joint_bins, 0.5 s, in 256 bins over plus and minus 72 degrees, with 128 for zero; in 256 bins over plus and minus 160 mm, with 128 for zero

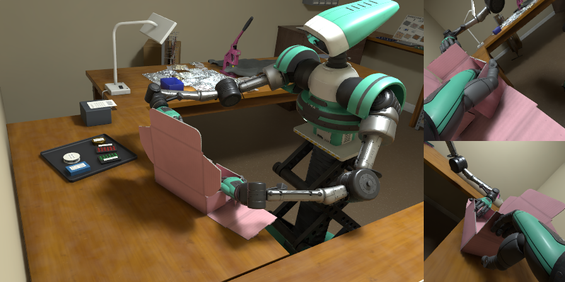R joints 69 21 -24 43 99 -97 -84, 606 -147 922, -3 50 -86, -6 86 51, 52, tips 15 7 124, 21 74 125, 4 74 125, -13 76 122, -28 95 107. L joints 50 29 -32 69 99 -86 -78, 530 120 817, -7 -36 -93, 7 93 -37, 0, tips 60 -96 70, 22 -97 125, 10 -96 123, -13 -97 122, -29 -91 109. Torso joints 215. Base. Camera 1093 914 1525, -45 -77 -46, -88 47 8

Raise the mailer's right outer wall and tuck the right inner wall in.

122 122 128 132 127 135 128 41 129 148 124 128 118 126 128 122 126 128 128 128 128 116 129 128 128 128 127 128 128 128 1 128 128 128 128 128 128 128 128 128 128 128 128 128 128 128 128 128 128 128
